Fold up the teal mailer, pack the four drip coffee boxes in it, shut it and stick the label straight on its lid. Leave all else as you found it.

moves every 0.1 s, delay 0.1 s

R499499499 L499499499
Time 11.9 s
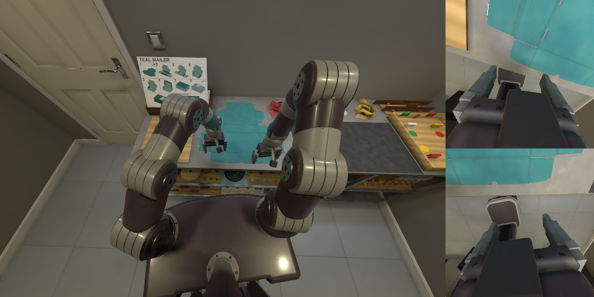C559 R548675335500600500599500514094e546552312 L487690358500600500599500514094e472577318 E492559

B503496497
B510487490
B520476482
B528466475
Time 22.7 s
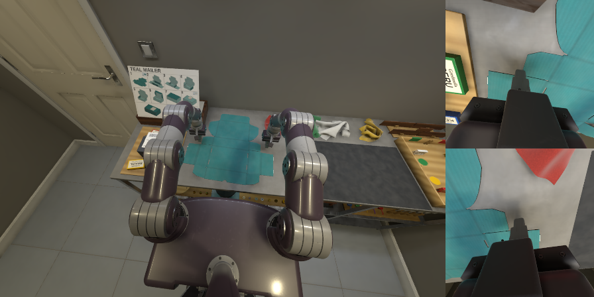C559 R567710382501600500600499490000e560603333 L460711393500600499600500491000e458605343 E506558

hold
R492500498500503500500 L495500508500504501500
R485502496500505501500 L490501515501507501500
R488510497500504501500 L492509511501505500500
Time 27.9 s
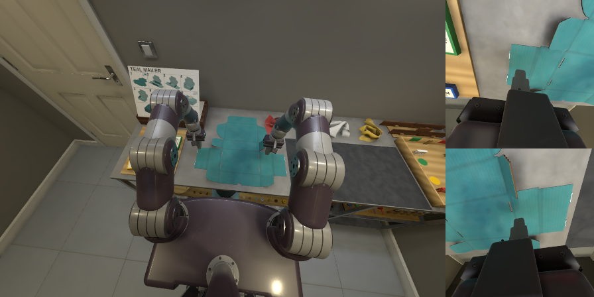C558 R562699357492599492599507490000e560582325 L462699367506599490599493490000e457582334 E506558

R499509450495500498500 L490509450496500504500
R499512451496500497500 L490514452496500504500
R499516454496500497500 L490518456496500503500
R500518464495499498500e500506500 L491519465496500503500e499511507
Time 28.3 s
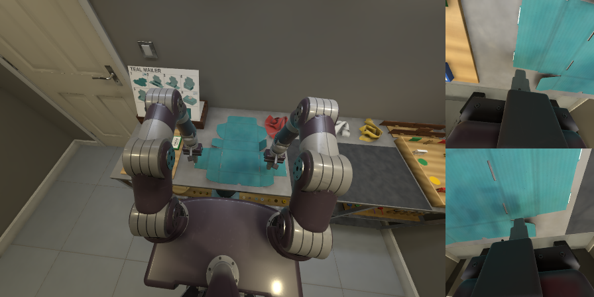C558 R561704337496599486600503491000e560582323 L458704346501599485600497491000e456582332 E506558

R501516475496499498500 L494517475497501503500
R500510487497500499500 L497510487498501502500
R500503495 L499503496
hold
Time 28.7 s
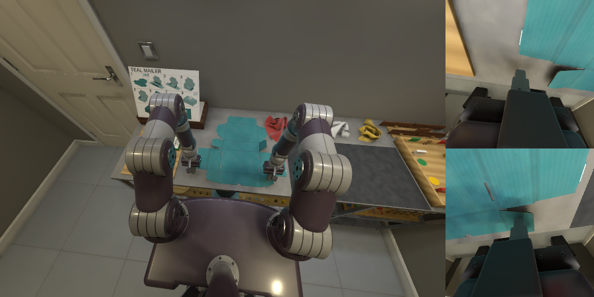C559 R562711327498598481600501491000e561587324 L456711337498598481599500490000e457586334 E506558

hold
hold
hold
R509484507502500499500 L496498511502500500500
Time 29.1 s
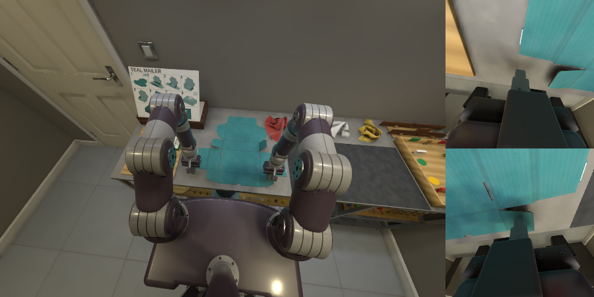C558 R562711327498598481600500491000e561586324 L456711337498598481599500490000e457586334 E506558

R520470515505500499500 L492497522504499499500
R531475520505500499500 L492496526505499499500
R539488522505500499500 L493496526505500500500
R543499524505500499500 L495497528505500500500
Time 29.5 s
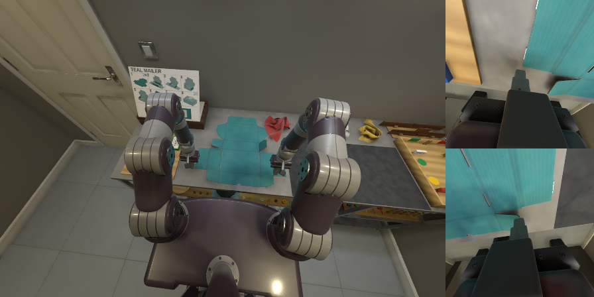C558 R575702336499599488600500491000e569579320 L453710348499599487600500491000e454586335 E506558

R543506524505500499500 L497499528506500499500
R541512526505500499500 L497500528506500499500
R536515525505500499500 L497501527506500500500
R527517520506500499500 L498502521505500500500
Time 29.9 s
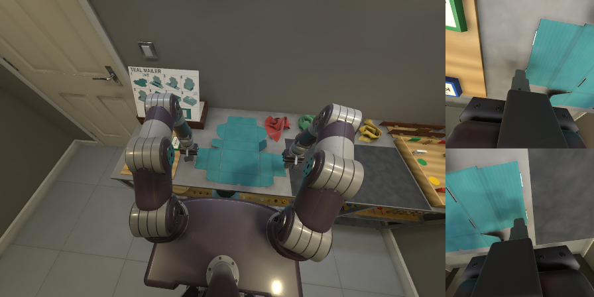C559 R592707347499600495600501491000e579588321 L451711360500600495600500491000e452589336 E506558

R518517514506500498500 L500502516505499499500
R509511507 L500501508
R503503502
R500499500
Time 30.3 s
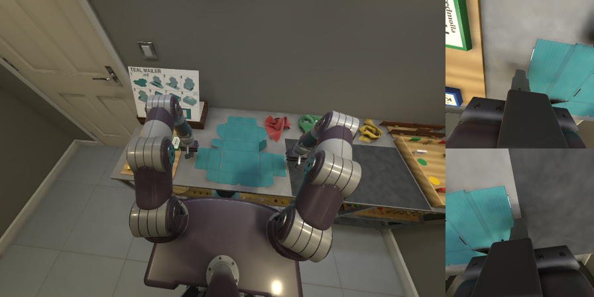C559 R596712351500600500600500491000e581593321 L451711365500600499600500492000e452590337 E506558

hold
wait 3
L500498499
hold
hold
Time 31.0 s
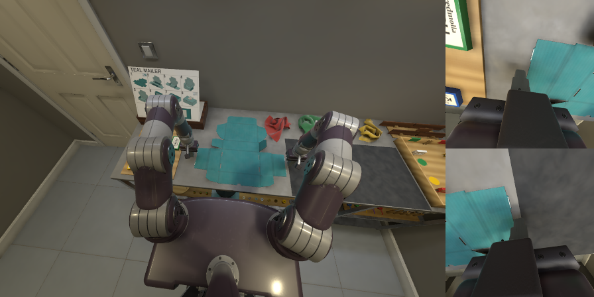C559 R596712351501600500600499491000e581593321 L451711365500600500600500492000e452590336 E506558

hold
R501509500 L500511499
R502518500500500501500 L500521498500501500500
R501515500 L500518499
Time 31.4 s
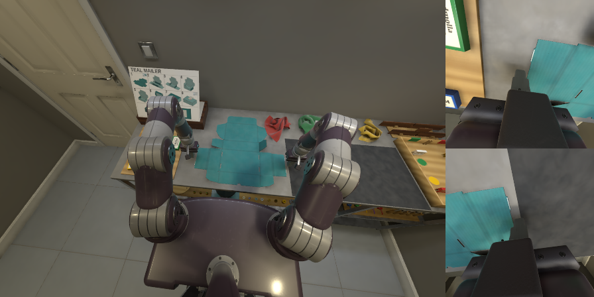C559 R597717352500600500600500491000e582597322 L451717365500600499600500491000e452594338 E506558

R499507499 L500509500
R497502499 L502503499
R494502499 L504503498
R493503500 L507503498500500500500
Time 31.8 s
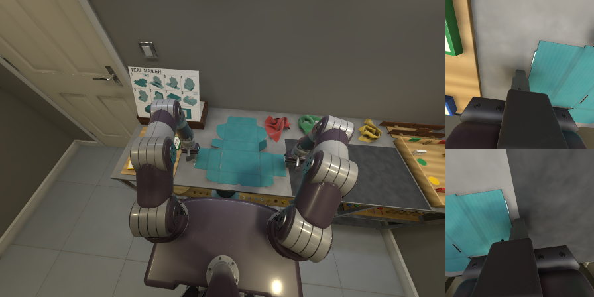C558 R597718352500600500600500491000e582599323 L452718365500600500600500491000e452596339 E506558

R493502500 L508502498
L507502499
R495501500 L503501499
R486501501 L493501500
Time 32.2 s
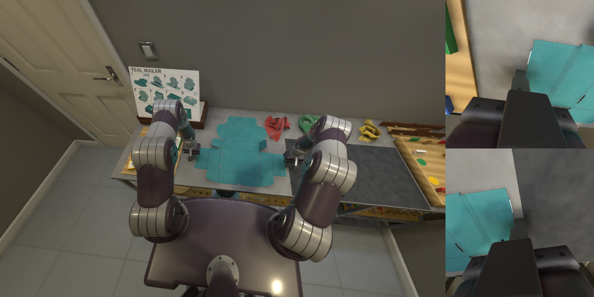C558 R595718353500600500600500491000e581598324 L453718365500600500600500491000e454596339 E506558

R477501502 L482501501
R470501501 L475501502
R499498501501500500514 L505500499
R500498500500500500505
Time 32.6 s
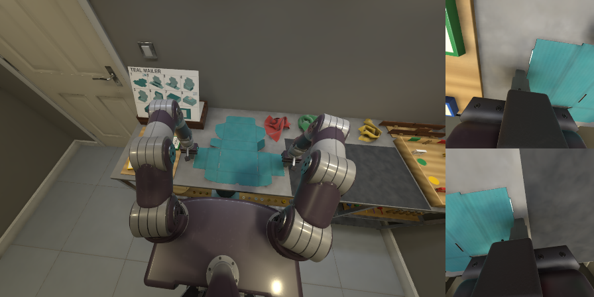C558 R592718353500600500600500491000e579598324 L450718365501600500600499491000e451596338 E506558

R501499500 L506500498
hold
L503500499
hold
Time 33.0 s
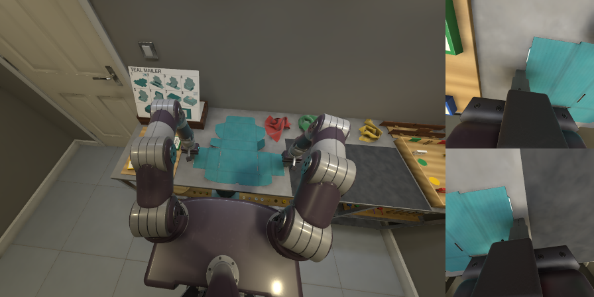C558 R593718353500600500600500491000e580598324 L451718365500600500600500491000e452595338 E506558

R503494498 L501496499
R511484496 L502485499
R515479495 L502479499
R509487496 L501487498
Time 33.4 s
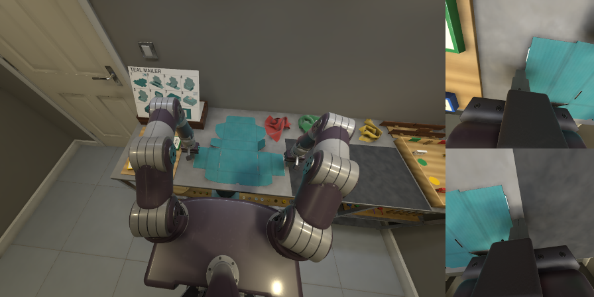C559 R597712351500600500600500491000e582593321 L452713365500600500600500491000e453591337 E506558

R502496498
R499499500500500500500 L499500500
hold
hold
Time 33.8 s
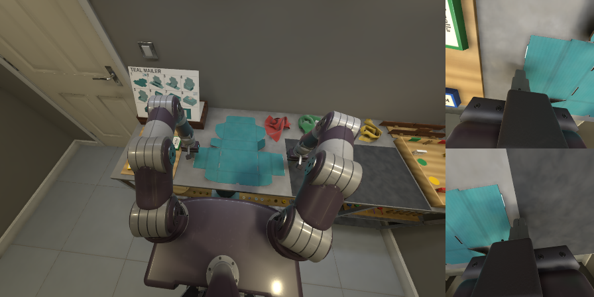C559 R597711351500600500600500491000e582593321 L452712364500600500600500491000e453590336 E506558

R496500502 L493498502500499500500
R492502506 L488499504
R492509505 L492508503500499500500
R496516502 L498516500
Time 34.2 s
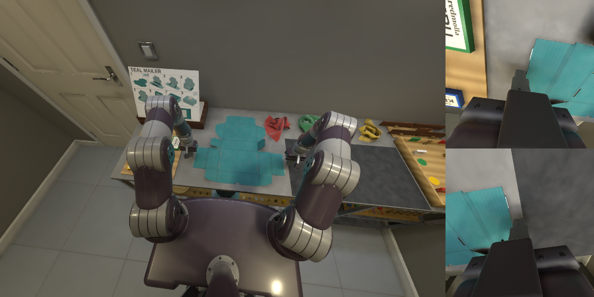C558 R595713353500600500600500491000e581595323 L449713366500600499600500492000e451592337 E506558

R499514500 L501514498
R499508500 L501508498
R496503499 L503503499
R493501499 L504501498
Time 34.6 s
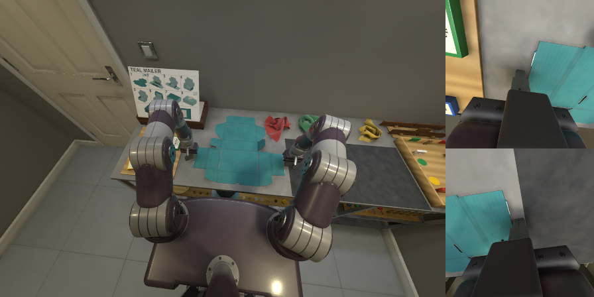C558 R594718354500600500600500491000e580599324 L450718366500600500600500492000e451596339 E506558

R493501500 L505501498
R495501500 L505501499
R496501500 L504500499
R495500500 L501500500
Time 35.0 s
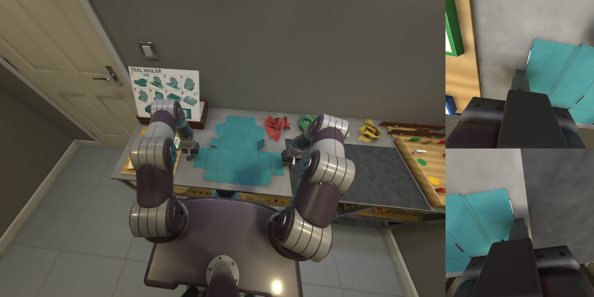C558 R592718354500600500600500491000e579598324 L451718366500600500600500492000e452596339 E506558

R487500501 L492500501
R477500502 L482500502
R471500501 L476500501
R471500501 L476500500
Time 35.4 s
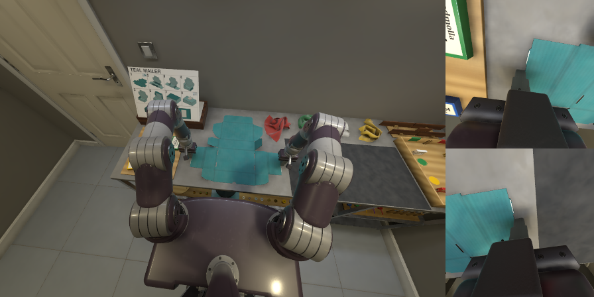C558 R585718355501600501600499491000e574597325 L444718367499600500600500492000e447596338 E506558

R480498500 L486498500
R491495499 L496495499500500499500
R496491499500500504500 L502491499500500497500
R497489499500500507500 L504488498499500494500
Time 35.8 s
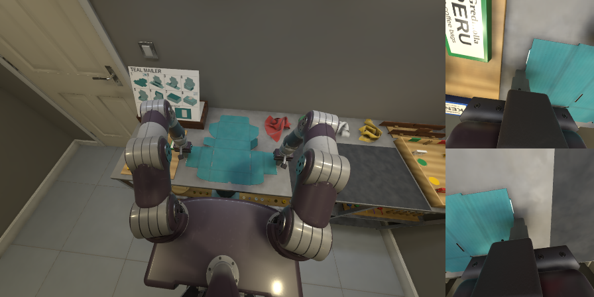C559 R581716355500600501600500491000e572595325 L441716367501600500600499492000e444595337 E506558

R495486499501500508500 L505485498499500492500
R494484500501500508500 L505484498500500492500
R492484500500500506500 L507485497500500494500
R491486499500500504500 L509485497
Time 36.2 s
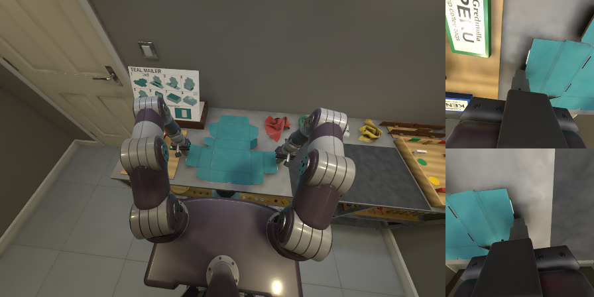C558 R579709355490599502599510491000e574591324 L443709367511599499599489492000e442590336 E506558

R489487499 L511486497499499498500
R487488499 L513487497
R485488499 L514488497
R484490499 L515490497
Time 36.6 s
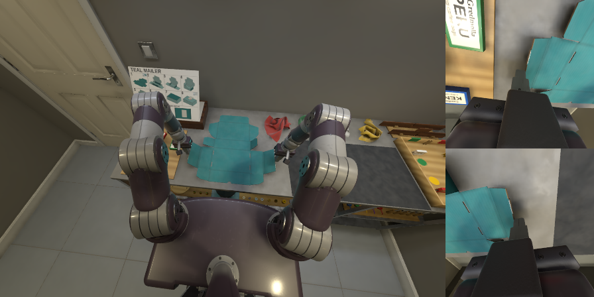C558 R574703356489599502599511491000e571585323 L448703366512599499599488492000e445585334 E506558

R483492500 L515491497
R486494499 L513492497
R499495498 L499493498500500500500
R513493497500500499500 L485492499500500501500
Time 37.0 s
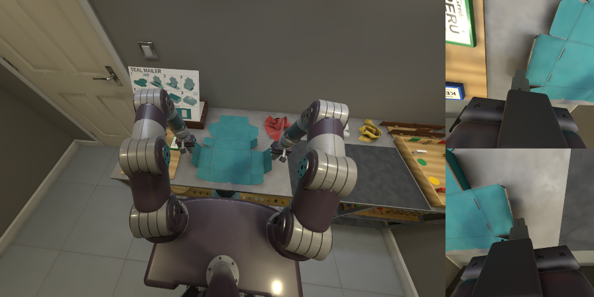C559 R571701356489599501599511491000e568582322 L450700366511599499599488492000e447582333 E506558

R516484497500500498500 L483484500500500502500
R511477499500500498500 L487478503500500502500
R496482514 L501488516
R480491529 L515502531
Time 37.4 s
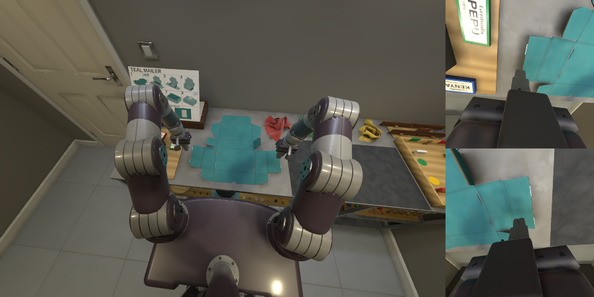C558 R574693358491600502599509491000e568578321 L446694369509600499599491492000e446578333 E506558

R474497537 L522510537
R473499539 L522512536
R473500538500500500500 L522516532501500500500
R474502536 L522519529
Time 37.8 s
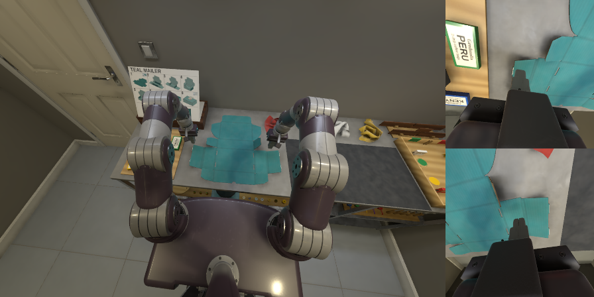C559 R561693376492600500599508491000e560584326 L457701386509600498599491492000e452590338 E506558

R478506529 L517518522
R484508521 L511516515
R492505511 L506509507
hold
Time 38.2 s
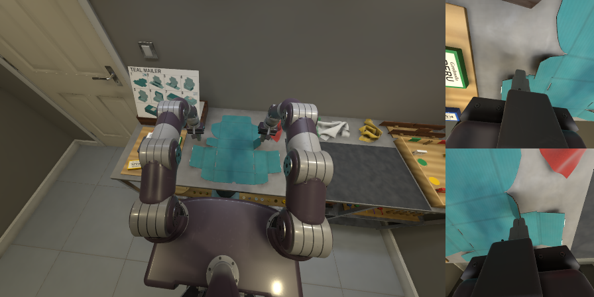C559 R555696384492600500599508491000e556593330 L461707391509600498599491492000e455601341 E506558

hold
hold
hold
R500499500
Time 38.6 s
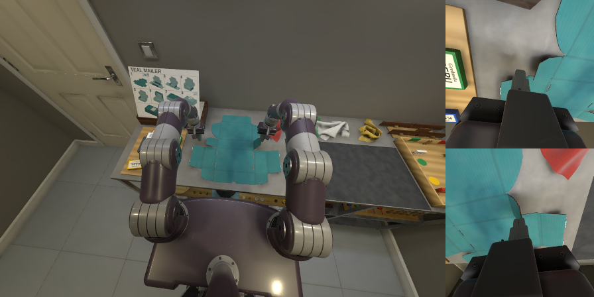C559 R555696384492600501599508491000e556593331 L461706392509600499599491492000e455601342 E506558

R500499500 L500500500
R501499500
L501499499
hold
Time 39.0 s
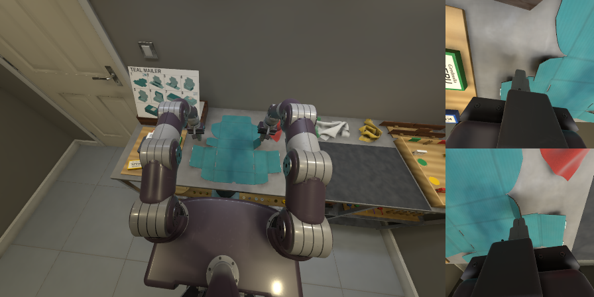C559 R556696385492600501599508491000e556593331 L461707392509600499599491492000e455601342 E506558

hold
hold
R510502500500498500500 L508502499
R519507502500497500500 L515507499501499501500
R514515501 L512514499
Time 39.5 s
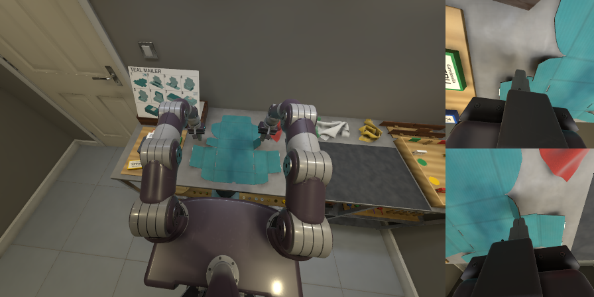C559 R559697385492600501599508493000e559596332 L464708392509600499599491493000e458602342 E506558

R505520499 L506519498
R496514500 L505514498
R491505500501500500500 L508503498
R488499500501500503500 L512490498500500499500
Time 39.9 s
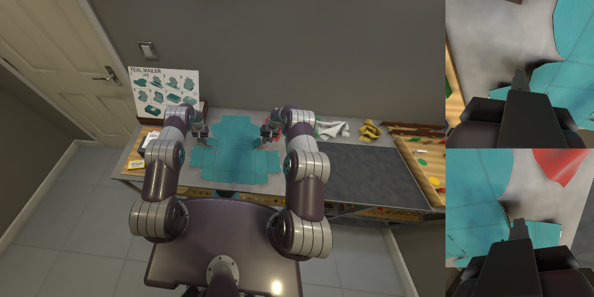C559 R560704385491600500599509494000e558601332 L467714392508600499599492493000e459607342 E506558

R488496500501500505500 L515482498500500498500
R488495500501500504500 L517479498500500497500
R487496499500500502500 L519481498
R484497500500500502500 L523483497500500498500
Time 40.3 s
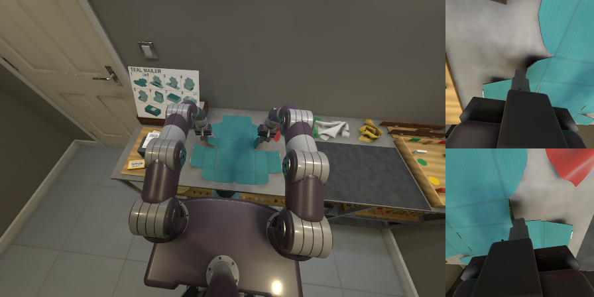C559 R554702386486599502599514494000e556600332 L474707392511599499599489493000e463601341 E506558

R482497501 L527486497500500497500
R480499501500500503500 L531491496499500496500
R478503501500500504500 L531496495499500496500
R479507501501500504500 L528503495500500496500
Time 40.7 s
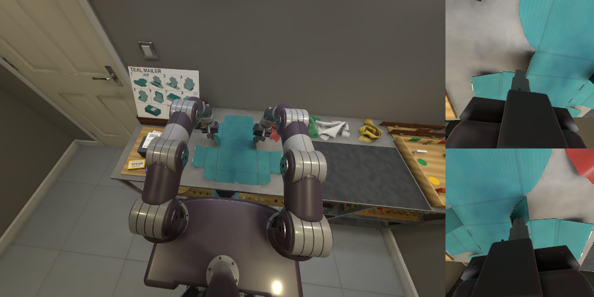C559 R546702387483599501598517494000e553601333 L486702391515599499599485493000e469598340 E506558

R482510501501500504500 L525509496500500495500
R483513500500500504500 L523515497499500494500
R484516499500500504500 L521519498500500495500
R486519499 L516521498500500497500
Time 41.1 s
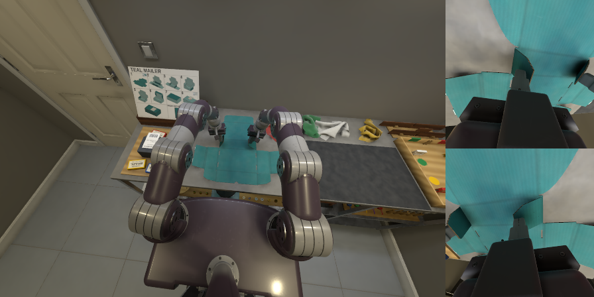C559 R538708387477597501597523494000e550607334 L497707390522598498597478493000e473605340 E506558

R488520500 L512521498
R491515499 L507514499
R496506499 L503506500
R498504498
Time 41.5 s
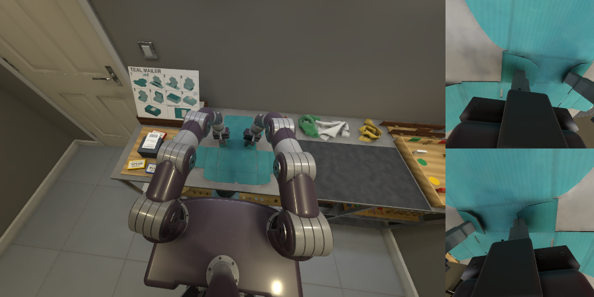C558 R534714388476597502597524494000e548612335 L502715390523597498597477494000e475612341 E506558

R500501498 L498498499
R507488497500500499500 L491485500501500501500
R516472497500500496500 L483471501501500504500
R525465496500500493500 L474466502500500506500
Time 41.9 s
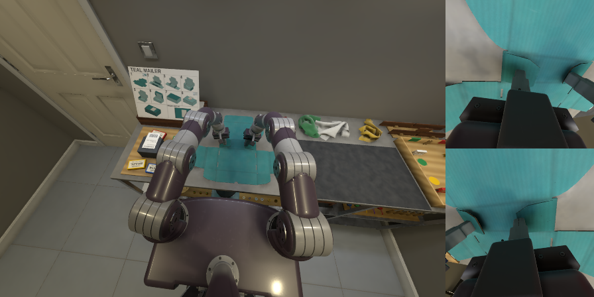C559 R536711387478597502597522494000e549606333 L499711389522598499597478493000e473605340 E506558

R533468494499500492500 L465470501500500508500
R540477492497500495500 L458478498499500506500
R543485488496499497500 L454486494497500503500
R541490478496499498500 L455490485496500502500
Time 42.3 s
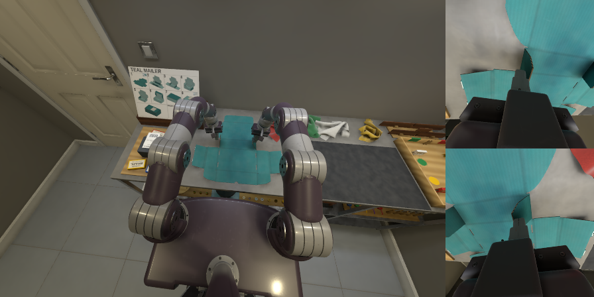C558 R551700385486599500599514494000e556597332 L484700390514599498599486493000e466595340 E506558

R535492468496500499500 L460492475496500502500
R525494459496500499500 L470494464496500502500
R516495453496500499500 L478496457496500502500
R508498450496500499500 L485499452496500502500
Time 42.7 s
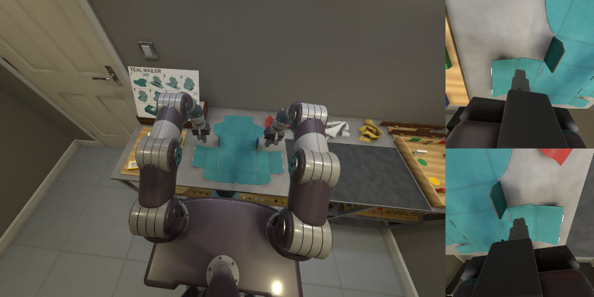C559 R565697368487599494599512493000e563587327 L467697375512599492599488495000e458585336 E506558

R503501449496500499500 L490502449496501502500
R501504449495500499500 L491506448495501502500
R501508450495500499500 L491509449495500502500
R502513452496500499500 L492514452496500502500
